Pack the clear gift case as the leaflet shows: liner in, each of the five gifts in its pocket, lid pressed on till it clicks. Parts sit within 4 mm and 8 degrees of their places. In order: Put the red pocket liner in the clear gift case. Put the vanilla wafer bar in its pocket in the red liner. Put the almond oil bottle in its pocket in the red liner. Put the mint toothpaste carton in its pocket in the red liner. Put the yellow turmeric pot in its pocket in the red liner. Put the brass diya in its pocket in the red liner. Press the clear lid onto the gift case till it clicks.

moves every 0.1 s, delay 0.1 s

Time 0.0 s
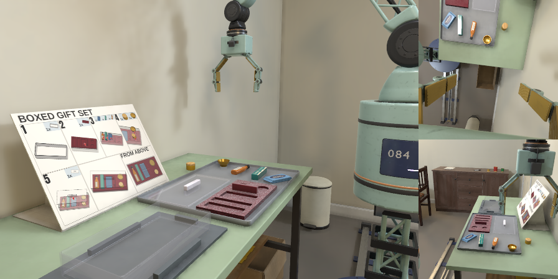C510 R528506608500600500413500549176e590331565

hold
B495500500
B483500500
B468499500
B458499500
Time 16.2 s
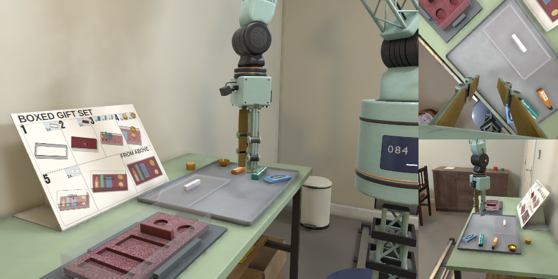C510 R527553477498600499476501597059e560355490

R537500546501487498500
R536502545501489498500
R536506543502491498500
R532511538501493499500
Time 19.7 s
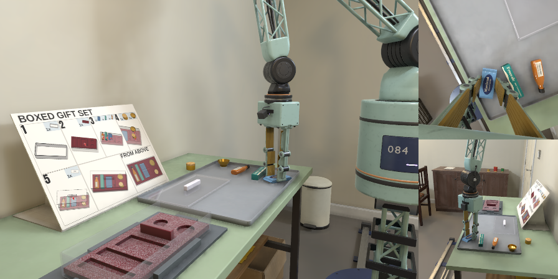C510 R554571513500600500451500587044e542369511

R498472496
R493467491500501500500
R483467479500503499500
R473473466500504499500
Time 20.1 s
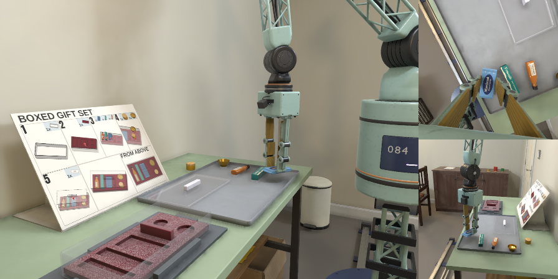C510 R553561511499600500452500588044e551359511

R466484457500506499500
R463491455500508500500
R462497454500510501500
R464499452499512501500
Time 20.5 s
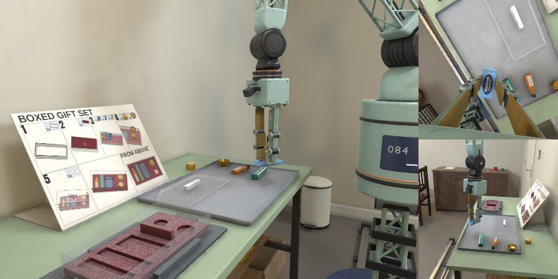C510 R540553496501600501460500592044e560352500

R464501452498514502500
R464501453498515502500
R464501453498516502500
R463501453498516501500
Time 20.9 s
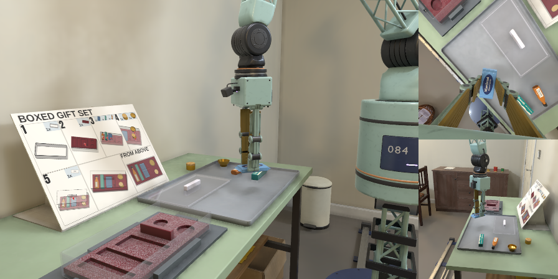C510 R526553476501600502478499598044e560356488

R464500453498516501500
R464501453498516502500
R463501454499517502500
R463501454499517502500
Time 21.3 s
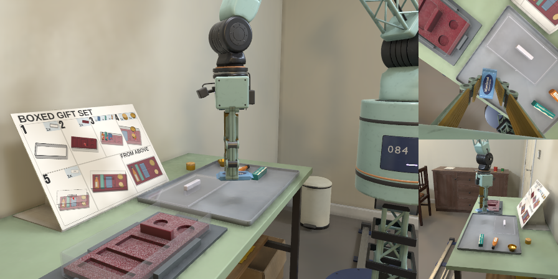C510 R511553457502600502502498600044e558363478

R463501454500516502500
R464501454501515501500
R464501454501514501500
R463502454502513501500
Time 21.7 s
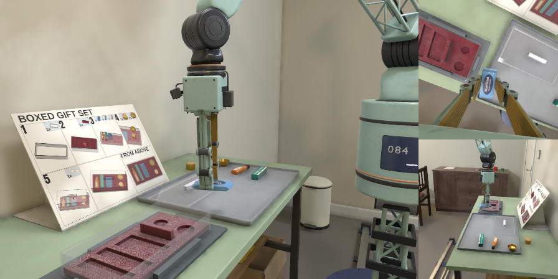C510 R496552438502600504525496597044e554372467

R463501454502512501500
R463501454502510501500
R463502455501508501500
R464503455501506501500
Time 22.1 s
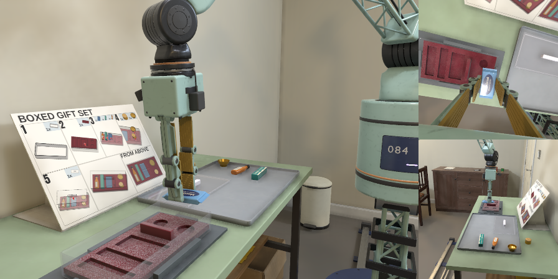C510 R481552418505600508542491590044e550387456

R467507459500504501500
R471512464500502502500
R478519474
R485523482
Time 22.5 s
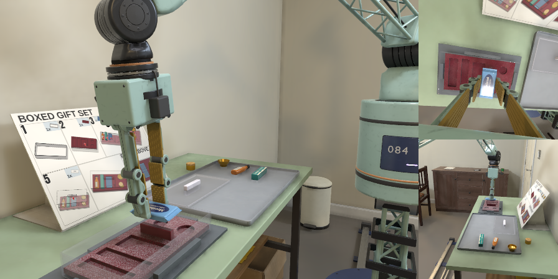C510 R467554401507599510548488587044e544406447

R492522491
R496516497
R499510501
R500506502
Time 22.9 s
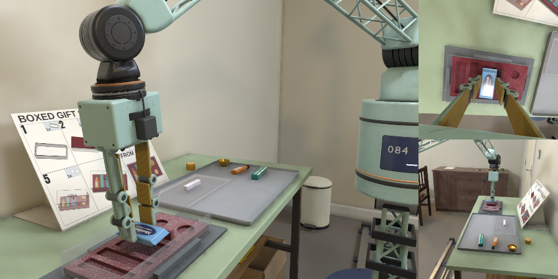C510 R463562396505599510548489587044e542416444

R500504501
hold
R500502500
hold
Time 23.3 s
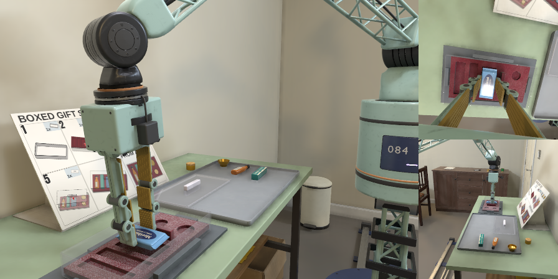C510 R463564396505599509548490587044e542417444

hold
hold
R499502500
R499504500
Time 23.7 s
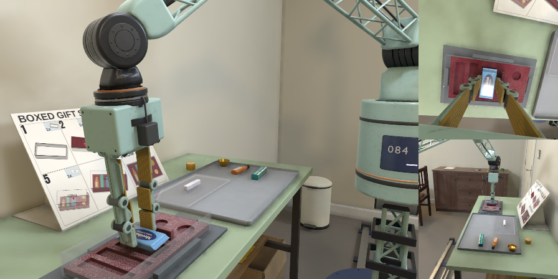C510 R463565396504599509548490587044e542417444

R500506500
R500505500
R500504500
R500503500
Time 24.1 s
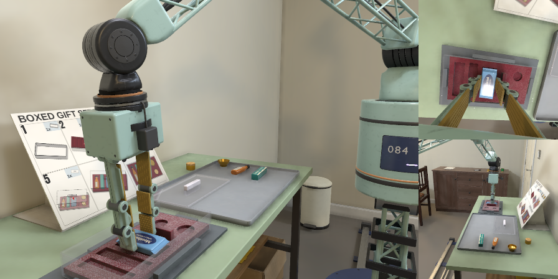C510 R463567396505599509548490587044e542418444

hold
hold
hold
R500500500500500500514
R500500500500500500505
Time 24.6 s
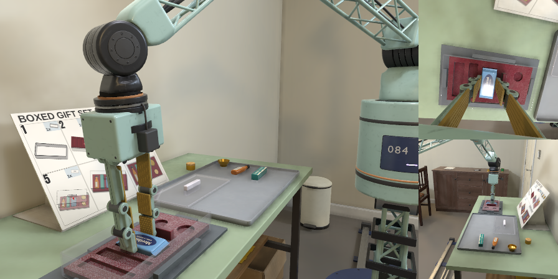C510 R463567396505599509548490587044e541419443

hold
hold
hold
hold
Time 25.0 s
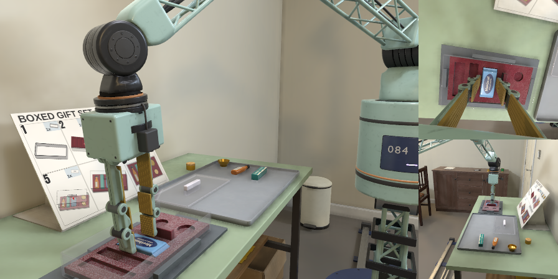C510 R463567396505599509548490587049e541419443

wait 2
R499493499
R499484500
R501473504500503500500
R505470511500506500493
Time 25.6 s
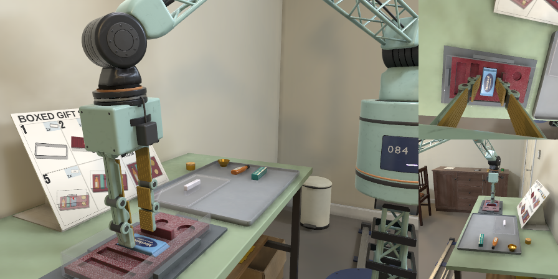C510 R463563396504599509548490587049e542417444

R512474527499511500500
R519482542498515500500
R523490551497517501500
R523495552498517501500
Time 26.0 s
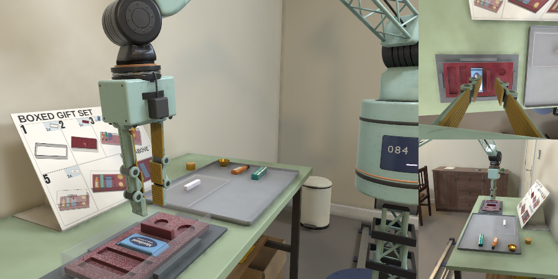C510 R468554409504600506563493578042e545400451

R524498552498518501500
R523499553498518501500
R524499554499517501500
R524499553500517500500
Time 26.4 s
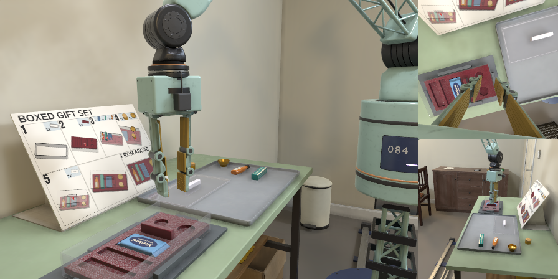C510 R478553431500600500580499559042e548383465

R524500552500517500500
R524500552501517499500
R523500553501517499500
R523500552501518498500
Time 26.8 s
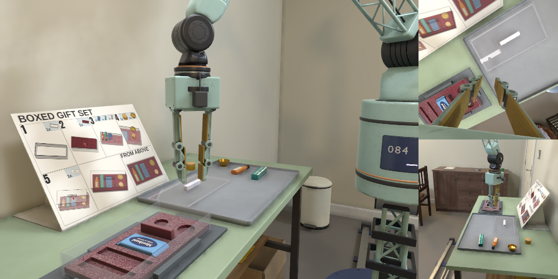C510 R488553452499600499593502538042e550372478

R524500553501518498500
R523500553502517498500
R523501552502517498500
R523500552502517498500
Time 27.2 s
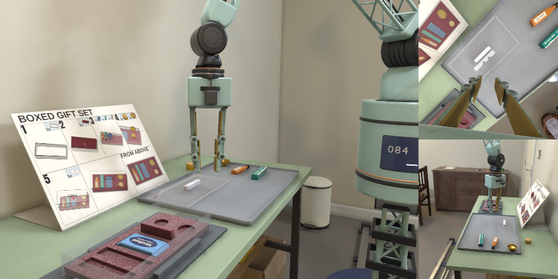C510 R497553475499600499599501513042e551364491

R524500552502517498500
R524500552501517499500
R523500552501517499500
R523500553502517499500
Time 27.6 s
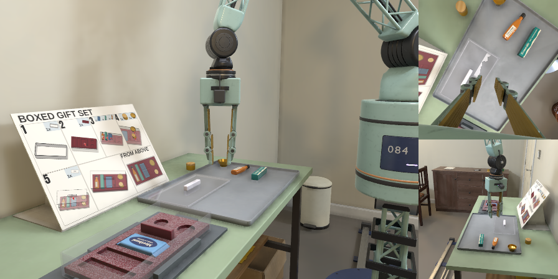C510 R507553496499600498599501488042e552359504

R523501553502518498500
R523501552502518498500
R523502551501517499500
R522505549501516499500
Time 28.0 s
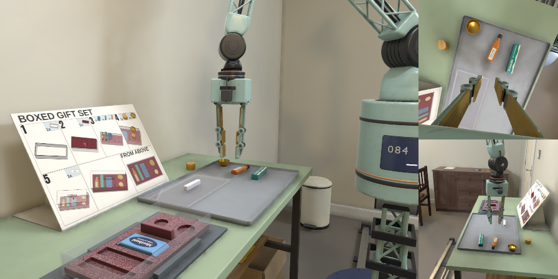C510 R517553518499600499593500463042e552356520

R520510545502515499500
R516514537502513499500
R512518526502510499500
R507519517501507499500
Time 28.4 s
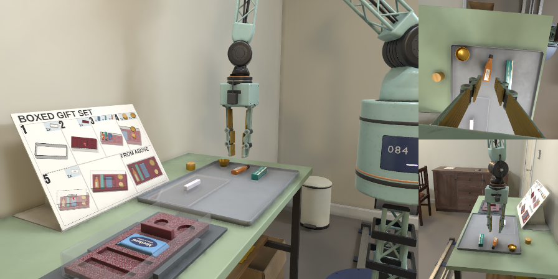C510 R524557536499600499583500445042e551357534

R503517508501504499500
R501512503
hold
R500502500
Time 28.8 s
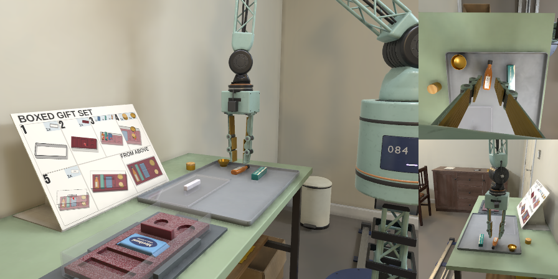C510 R526564539500600500580500440042e546363538

hold
hold
R500504500
R500509500
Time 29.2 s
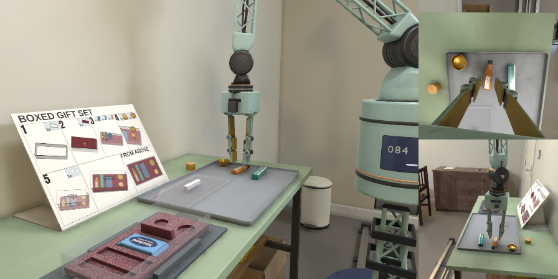C510 R526564539500600500580500441042e546363538

R499513500
R499513500
R499511500
R500509501
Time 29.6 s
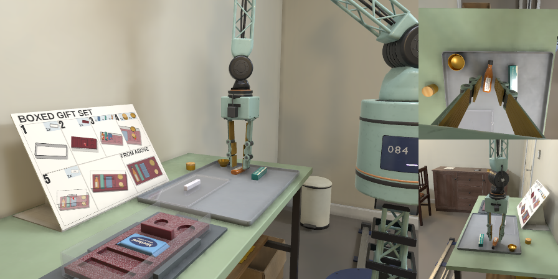C510 R525569539500600500580500441042e543367538

R500506501
R500503500
hold
hold
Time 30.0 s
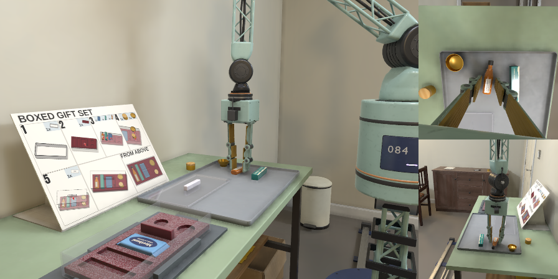C510 R525571539500600500580500441042e541369538

hold
R500500500500500500474
hold
hold
hold
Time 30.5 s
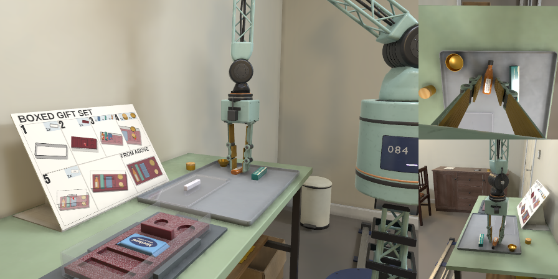C510 R525571539500600500580500441040e541369538

hold
hold
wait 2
R500492500
R500483499
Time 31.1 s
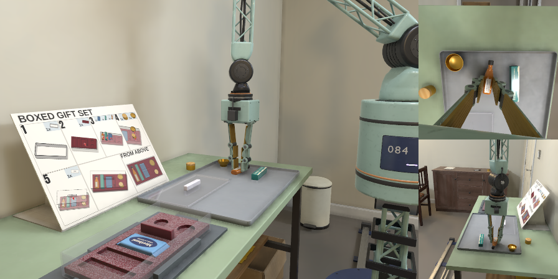C510 R525571539500600500580500441027e541369538

R498471495500497500500
R495466489500493499500
R489467474500488499500
R483474459500485499500
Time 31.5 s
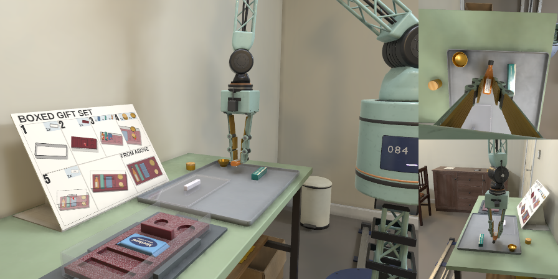C510 R524561537499600500583501444027e548360536

R478484449500484499500
R477491446500483499500
R477497444499483500500
R477500443498484501500
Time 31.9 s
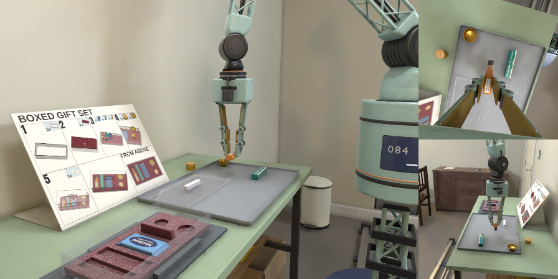C510 R517552518501600502593500464027e553356520

R477501444498484501500
R477501444497483501500
R477501444497483501500
R477501445498484501500
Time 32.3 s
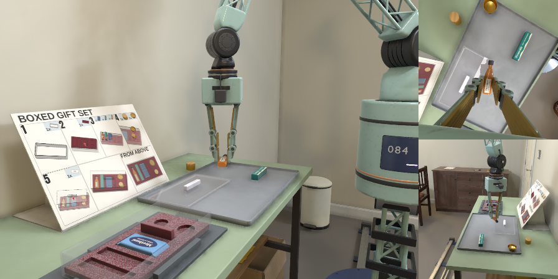C510 R507552495501600502599499488027e552359503

R477501445498484501500
R476501444498483501500
R477501444498483501500
R477501444498484501500
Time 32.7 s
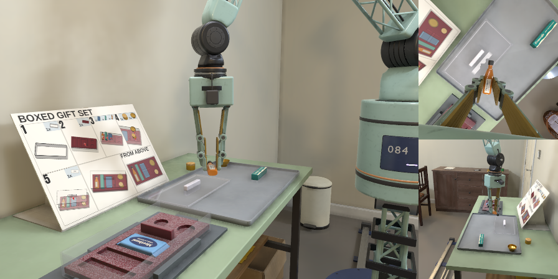C510 R498552472501600502599499512027e551364489

R477501445498484501500
R476501445498484501500
R476501444497484502500
R477501444497483502500
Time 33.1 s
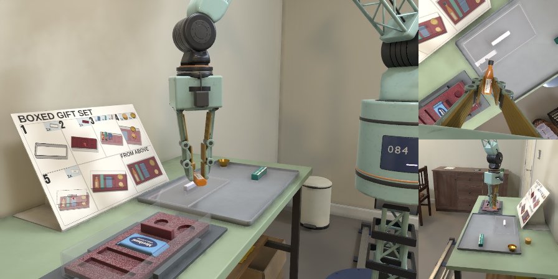C510 R488552449501600502594498535027e550372476

R477501445496483504500
R477501445496484505500
R476500445494484506500
R477501445494483507500
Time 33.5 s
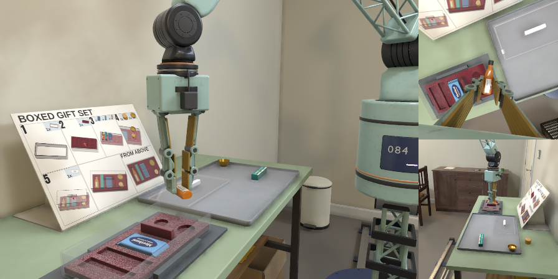C510 R479552426498600500583502556027e550380464

R477501445493483507500
R477500444493484507500
R476501445492484506500
R476502445493484505500
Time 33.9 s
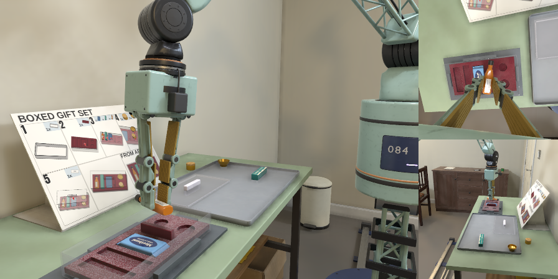C510 R470552403492599492567511574027e550388455

R478506450493485504500
R481511455495488503500
R485517466495493502500
R489522477
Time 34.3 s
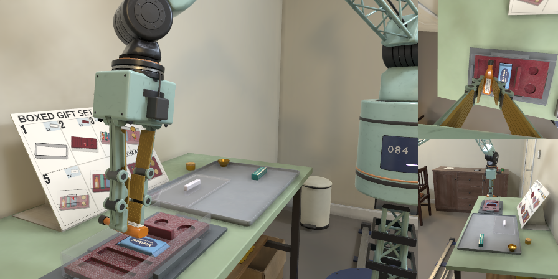C510 R461554382491599485549517585027e547400447

R494522489
R498517496
R499511500
R499506501
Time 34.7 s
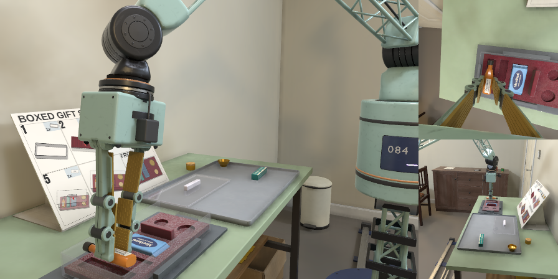C510 R459562375491598482547520586027e545409444

R500504501
hold
R500502500
hold
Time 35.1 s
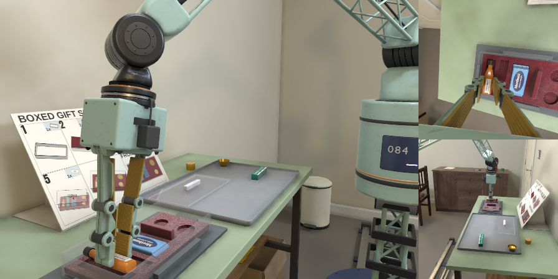C510 R458564376490598482547521586027e544410444

hold
hold
R500502501
R499504501500499501500
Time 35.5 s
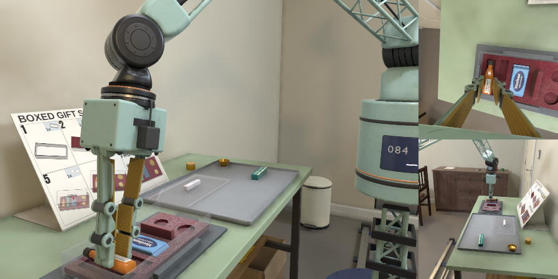C510 R458564376490598482547521586027e544410444

R499505500
R500505500
R500504500
hold
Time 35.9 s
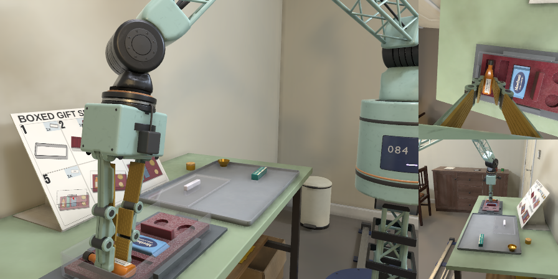C510 R458567376490598482547521586027e544411444

R500501500
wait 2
R500500500500500500515
R500500500500500500505
hold
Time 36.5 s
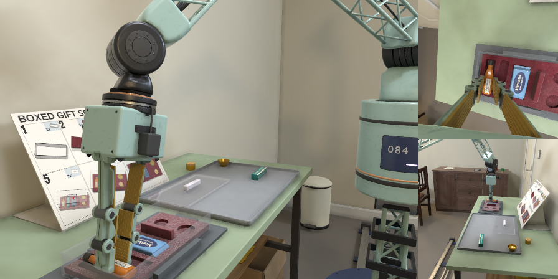C510 R458567376490598482547521586028e544412444

hold
hold
hold
hold
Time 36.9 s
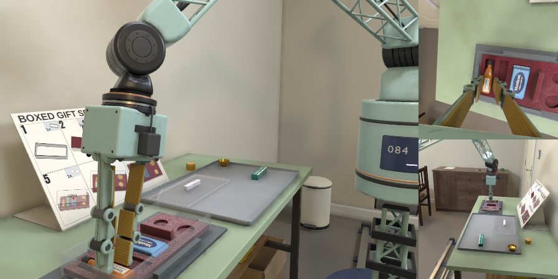C510 R458567376490598482547521586032e544412444

hold
R501493502
R502484504500501500500
R505474509500503500500
R510471517501505499506
R517474531503509498500
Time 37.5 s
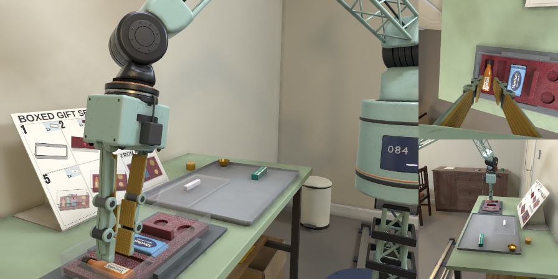C510 R459561378489598481548522585032e546406445

R523481542504512497500
R528490549506514495500
R529495550507515493500
R529499550508515492500
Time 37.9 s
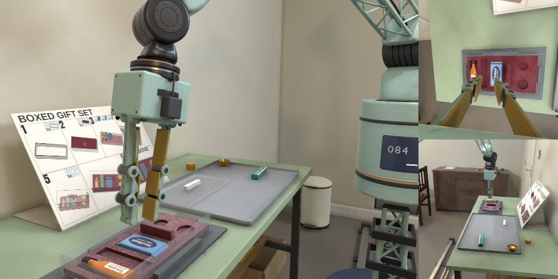C510 R468553393489598486561518577038e550390452

R529500551508514492500
R529500552507514493500
R530500551506514493500
R530501550504514494500
